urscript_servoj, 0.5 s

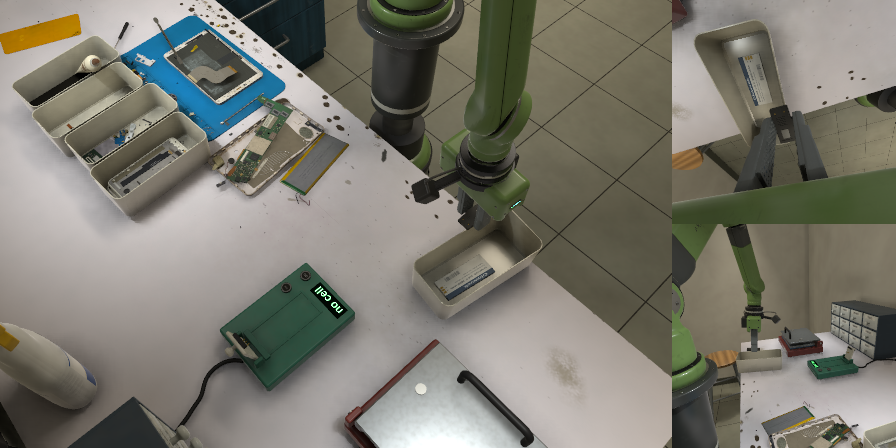R joints -57 39 119 5 29 44, 169 303 843, -10 1 -99, -9 -100 0, 22. Camera 590 506 1533, -33 -40 -85, -75 66 -2
servoj([-0.9984, 0.6873, 2.0709, 0.0911, 0.5084, 0.7601])
rq_move(200)

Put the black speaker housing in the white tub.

servoj([-1.0700, 0.7633, 1.9610, 0.1598, 0.5653, 0.8051])
rq_move(215)
